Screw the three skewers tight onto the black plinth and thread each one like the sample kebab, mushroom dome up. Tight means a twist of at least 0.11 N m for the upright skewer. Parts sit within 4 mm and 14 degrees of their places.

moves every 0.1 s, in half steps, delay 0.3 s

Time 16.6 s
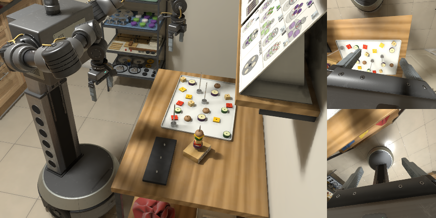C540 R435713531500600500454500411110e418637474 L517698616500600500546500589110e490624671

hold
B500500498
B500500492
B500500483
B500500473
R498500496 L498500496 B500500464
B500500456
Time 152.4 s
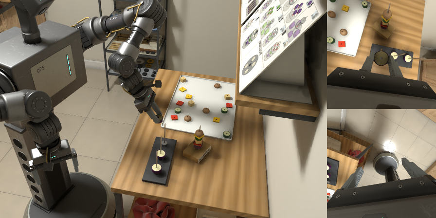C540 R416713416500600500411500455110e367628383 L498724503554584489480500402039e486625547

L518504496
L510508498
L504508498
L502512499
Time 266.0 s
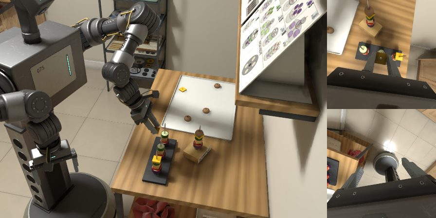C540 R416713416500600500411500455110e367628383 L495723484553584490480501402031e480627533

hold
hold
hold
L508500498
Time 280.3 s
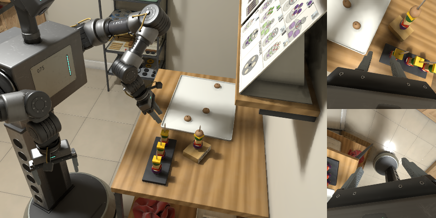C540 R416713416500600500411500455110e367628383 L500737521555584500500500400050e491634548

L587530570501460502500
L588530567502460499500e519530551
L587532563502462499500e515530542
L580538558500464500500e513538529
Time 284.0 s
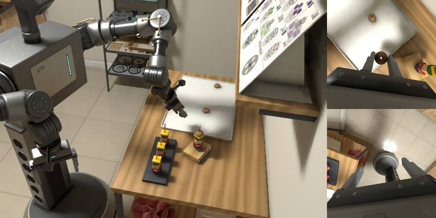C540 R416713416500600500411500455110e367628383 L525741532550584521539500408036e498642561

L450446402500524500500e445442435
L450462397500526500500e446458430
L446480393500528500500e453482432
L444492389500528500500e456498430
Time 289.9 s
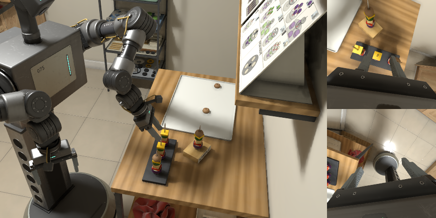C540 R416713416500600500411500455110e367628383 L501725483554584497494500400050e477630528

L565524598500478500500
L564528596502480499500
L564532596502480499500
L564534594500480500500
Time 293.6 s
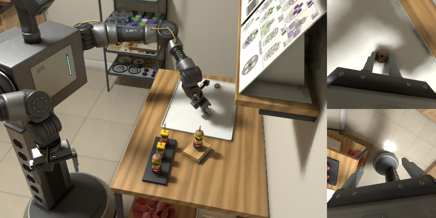C540 R416713416500600500411500455110e367628383 L559763567546584530554500416033e504670590

L478438473500506500500
L461432450500512500500
L447440428500518500500
L438450419500522500500e498452463
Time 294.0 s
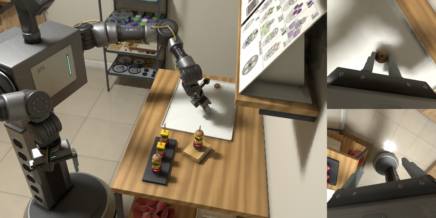C540 R416713416500600500411500455110e367628383 L559759567546584530554500416033e504667591

L433456412501524502500e496444449
L434456414501522502500e493438437
L433456412501522502500e489438433
L434458414500522500500e483436426
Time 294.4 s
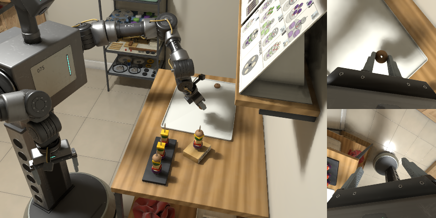C540 R416713416500600500411500455110e367628383 L549748555549584524544500410033e504659588

L433458412500524500500e478436424
L433458412500522500500e478448429
L434458414501522502500e471446428
L434458414501522502500e464440426
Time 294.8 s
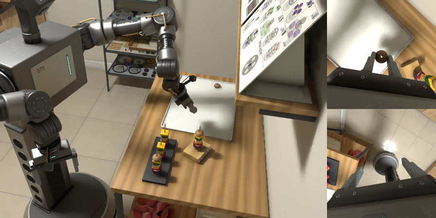C540 R416713416500600500411500455110e367628383 L536739538552584516530500404033e501646575

L433456412500524500500e463448429
L431458413500524500500e464458437
L430466411498524501500e464468437
L429476409499524503500
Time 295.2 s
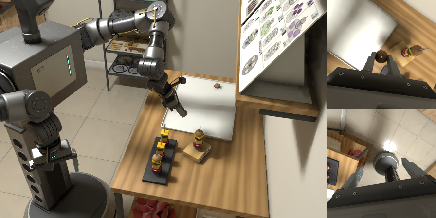C540 R416713416500600500411500455110e367628383 L523731521554584508514500401033e496635561

L431488409500524500500
L432496410500522500500e450480422
L440500422500520500500e450478431
L451496437500518500500e459484449
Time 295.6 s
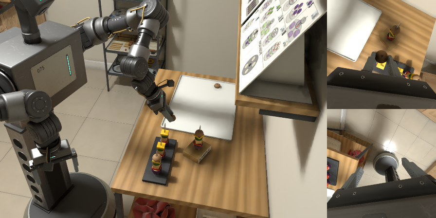C540 R416713416500600500411500455110e367628383 L509724503554584499498500400033e488628548

L464498455500512500500
L478500473498508501500
L490504487
L497506497
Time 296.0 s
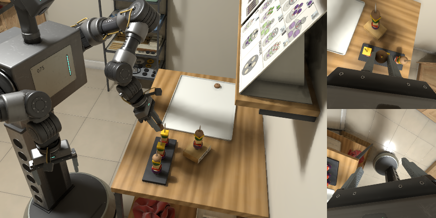C540 R416713415500600500411500455110e367628383 L497723488554584492484501401033e479625534

L500506500
L500504500
L500502500
hold
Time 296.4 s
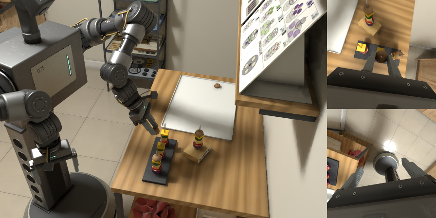C540 R416713416500600500411500455110e367628383 L494724484553584489481500402033e478626531

hold
hold
L508500498
L519502498
L527502496
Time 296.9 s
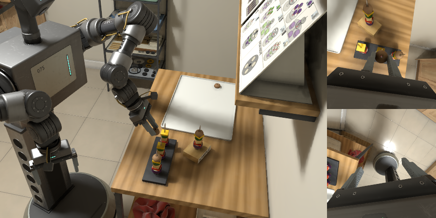C540 R416713416500600500411500455110e367628383 L494724484553584489481500402033e478626531

L527504496
L521504497
L514506498
L508506498
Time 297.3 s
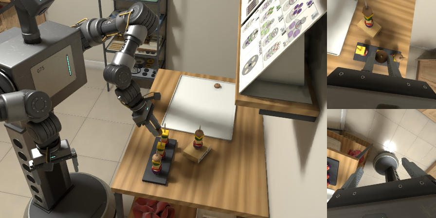C540 R416713416500600500411500455110e367628383 L498724483553584489481500402033e479627532

L504508498
L502512499
L500516500
L500524500
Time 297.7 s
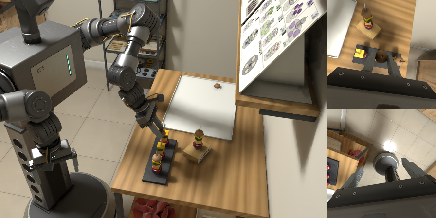C540 R416713416500600500411500455110e367628383 L500726483553584489481500402033e481628533

L500532500
L500544500
L500550500
L498548501
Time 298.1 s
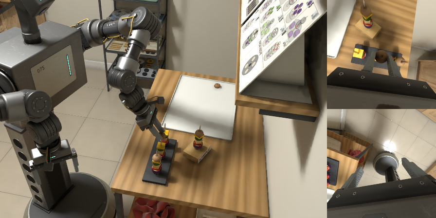C540 R416713416500600500411500455110e367628383 L501730483553584489481500402033e481631532

L498536501
L500518500e498508492
hold
hold
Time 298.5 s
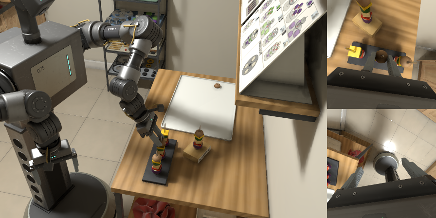C540 R416713416500600500411500455110e367628383 L501739483553584489481500402033e483638529

hold
L501500502
hold
hold
L501500502
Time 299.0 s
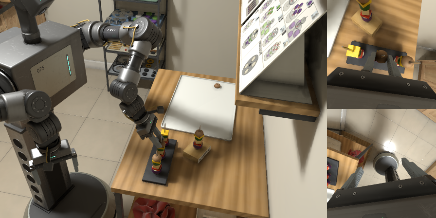C540 R416713416500600500411500455110e367628383 L500740482553584489481500402033e483639528

hold
hold
L501500502500500500516
hold
hold
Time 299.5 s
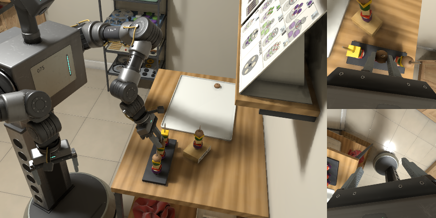C540 R416713416500600500411500455110e367628383 L501740483553584489481500402033e483639528

hold
hold
hold
L492488502
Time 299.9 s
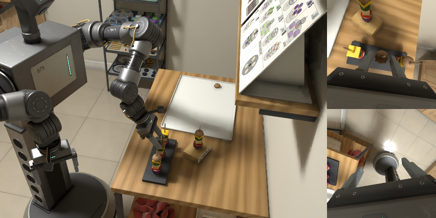C540 R416713416500600500411500455110e367628383 L501740483553584489481500402049e483639529

L478470504
L465454510
L457444518
L476450538502498499500
L511460561502494499500
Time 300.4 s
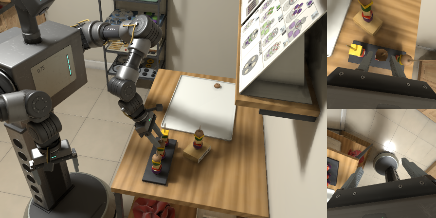C540 R416713416500600500411500455110e367628383 L498737483553584489481500402049e482637529

L545472583500492500500
L563476597501492502500e539472599
L566484604501492502500e538480606
L564490605500490500500e536490607
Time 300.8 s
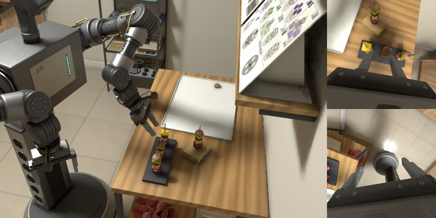C540 R416713415500600500411500455110e367628383 L496728492554583491483500401049e481629533

L563502603500490500500e537506608
L565510602500490500500e535514607
L565520602500492500500e538536615
L566524604500492500500e535548623
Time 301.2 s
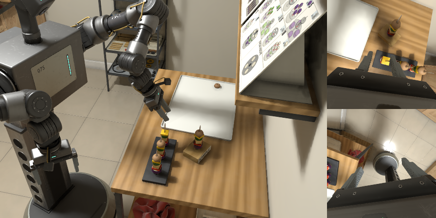C540 R416713416500600500411500455110e367628383 L509725512554584494489500401049e489625553

L566524604500492500500e525550621
L565522602502490499500e516552620
L562520601502490499500e508558622
L562522601500490500500
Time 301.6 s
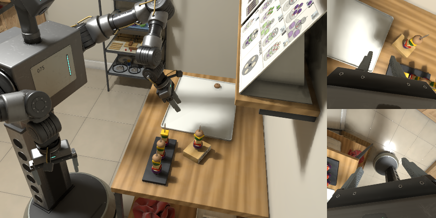C540 R416713416500600500411500455110e367628383 L522729532554584497494500400049e496631576

L565522602499492498500e489558620
L565522602499492498500e484558607
L565522602500492500500e477562603
L564522600500490500500e473554590
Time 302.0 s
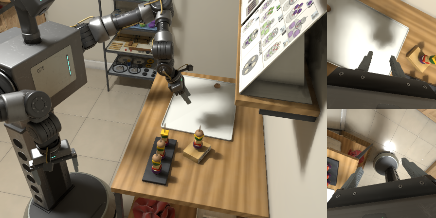C540 R416713416500600500411500455110e367628383 L534733551554584500501500400049e498642600

L562522601499490498500e472546577
L564522600499490498500e471540566
L564520600499492498500e473538557
L565522602500492500500e475536547
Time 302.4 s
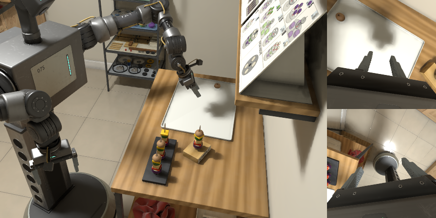C540 R416713416500600500411500455110e367628383 L547738572554584504507500400049e494653620

L563522603502492499500e482526533
L564520600501492497500
L563520598499492498500
L563520598499490498500
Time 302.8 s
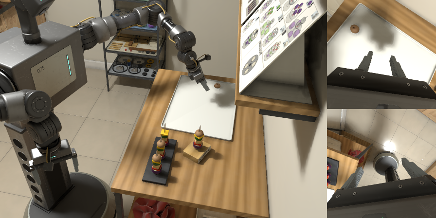C540 R416713416500600500411500455110e367628383 L560742592553584507512500401049e489660632

L562524595500490500500
L560530591500492500500
L548536570499494498500
L528538542
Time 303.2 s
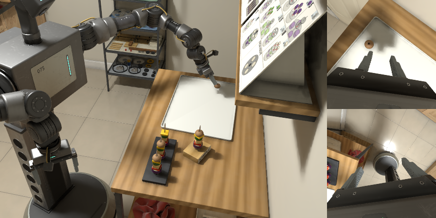C540 R416713416500600500411500455110e367628383 L573746612553584510519500402049e487665635

L511530515
L503516501
hold
hold
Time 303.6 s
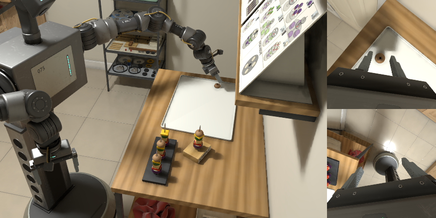C540 R416713416500600500411500455110e367628383 L581754625553584512522500402049e489669632

L501498497
hold
hold
hold
L500498496
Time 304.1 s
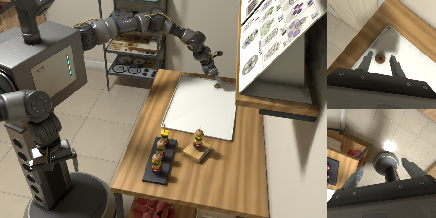C540 R416713416500600500411500455110e367628383 L581755624553584512522500402049e490671632

hold
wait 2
L498522501
L497542499
L497548499
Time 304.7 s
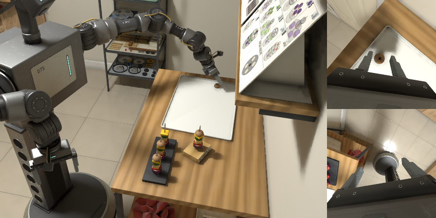C540 R416713416500600500411500455110e367628383 L581755624553584512522500402049e490670631

L500534500500500500460
L500520500500500500460
L500506500500500500460
hold
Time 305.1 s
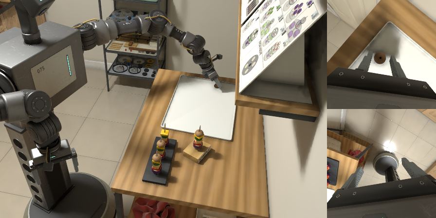C540 R416713416500600500411500455110e367628383 L581761624553584512522500402049e491674630

L500498500500500500465
hold
L499496498
L498476496
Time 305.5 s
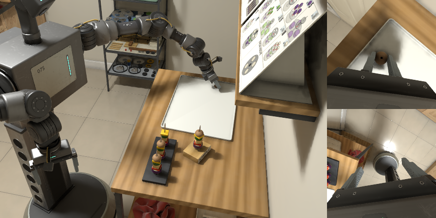C540 R416713416500600500411500455110e367628383 L581763624553584512522500402034e491675629

L494454492500504500500
L481440469500516500500
L464442442500528500500
L450454415500540500500
L442466403501546502500
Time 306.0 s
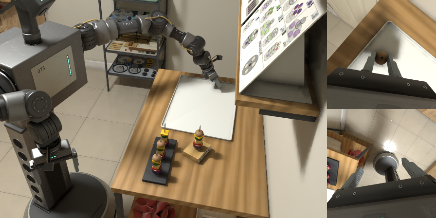C540 R416713416500600500411500455110e367628383 L581759623553584511521500402033e490673631

L439474396501550502500
L438476394500552500500
L437474393498552501500
L437474397498550501500e493486508
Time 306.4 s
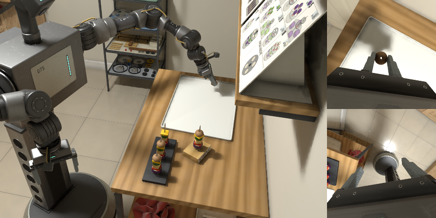C540 R416713416500600500411500455110e367628383 L572750609555584499498500400033e485668639

L435472393498552501500
L433476394501552502500
L431476395501552502500
L434474396499550503500
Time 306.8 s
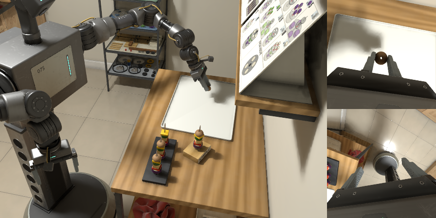C540 R416713416500600500411500455110e367628383 L560744588551584481464500407033e482666642

L434474396498550501500
L431474395498552501500e521482470
L430474398500552500500e522474468
L433472399500550500500
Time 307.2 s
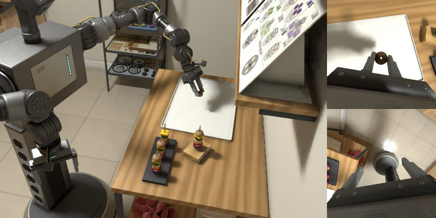C540 R416713416500600500411500455110e367628383 L547739568542584465435501424033e483664641

L431474400500550500500
L431472400499550503500
L432474401499550503500
L432474401500550500500
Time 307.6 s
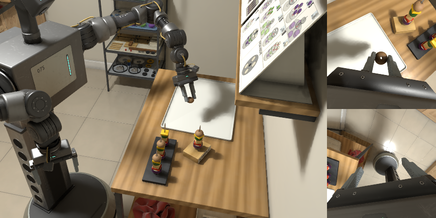C540 R416713416500600500411500455110e367628383 L533734548528584453413501451033e487660634

L431474404500550500500e531472428
L434474410500548500500e527470426
L442476419498542501500
L454482433498534501500
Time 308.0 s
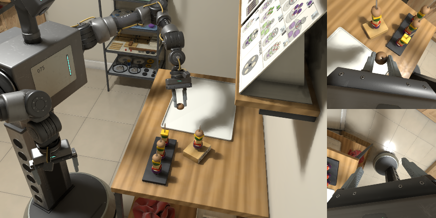C540 R416713416500600500411500455110e367628383 L520729528510584446401500483033e493656623

L467486453500524500500
L478490471500516500500
L489498485500508500500
L496504495
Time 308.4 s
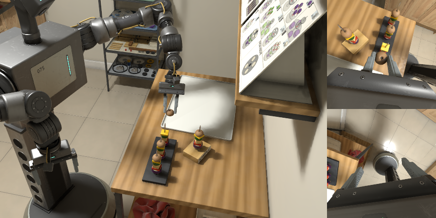C540 R416713415500600500411500455110e367628383 L508724512494584446401500512033e498651609

L500506500
hold
L500502500
hold
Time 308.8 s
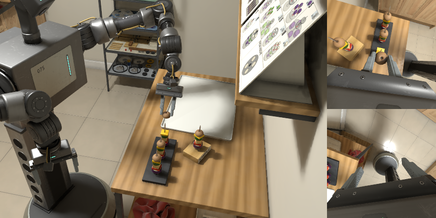C540 R416713416500600500411500455110e367628383 L505724508490584447402500519033e499651605

hold
hold
hold
hold
L501500502
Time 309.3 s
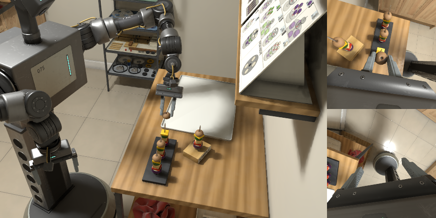C540 R416713416500600500411500455110e367628383 L505724508490584447402500519033e499651605

L499502503
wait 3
L498498490
L497500479
L495502471
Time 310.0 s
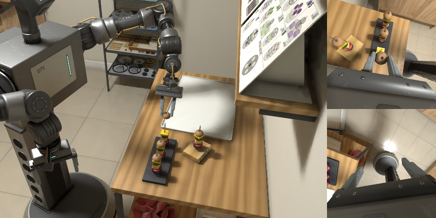C540 R416713416500600500411500455110e367628383 L505725508490584447402500519033e499651605

L495504469
L494502474
L497504484
L498506492
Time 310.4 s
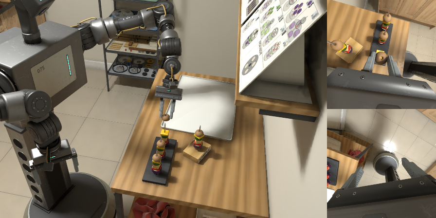C540 R416713416500600500411500455110e367628383 L505725505490584447402500519033e500651602

L500510496
L499512498
L500516500
L500524500
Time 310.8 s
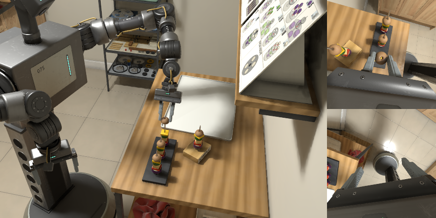C540 R416713416500600500411500455110e367628383 L504726501490584447402500519033e501652598

L500532500
L498544501e505520491
L500550500
L500546500
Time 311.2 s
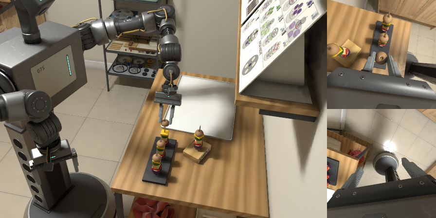C540 R416713416500600500411500455110e367628383 L504730501490584447402500519033e501654598

L501536502
L500518500
hold
L498500501
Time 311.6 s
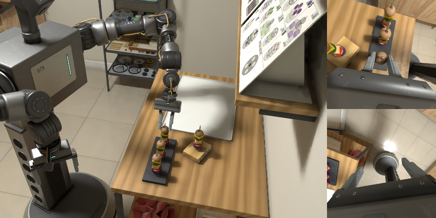C540 R416713416500600500411500455110e367628383 L504739501490584447402500519033e502658596

hold
hold
L500500500500500500516
hold
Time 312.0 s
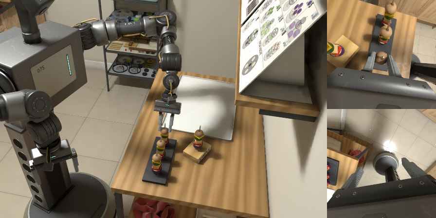C540 R416713416500600500411500455110e367628383 L504740501490584447402500519033e503660596

hold
hold
hold
hold
L501490506
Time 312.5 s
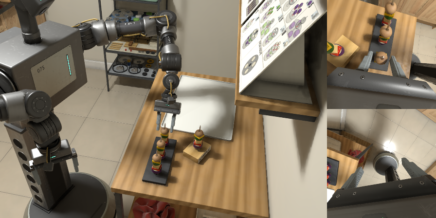C540 R416713416500600500411500455110e367628383 L504740501490584447402500519049e503660596

L503476516
L507458534
L510444555
L514440573500500500540
L515446584500500500540
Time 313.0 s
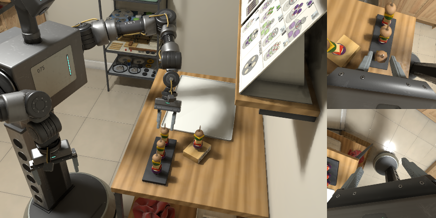C540 R416713416500600500411500455110e367628383 L504738503490584447402500519049e502659598

L516452587501502502540
L516458583501502502540e467480571
L514464568500500500535
L509474549500500500500
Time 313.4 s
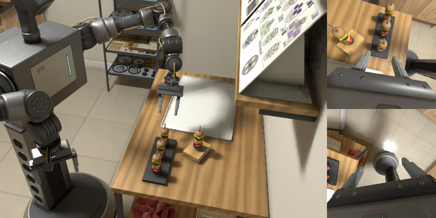C540 R416713416500600500411500455110e367628383 L507727517490584446402501519068e498654611

L505486529
L503494512
hold
hold
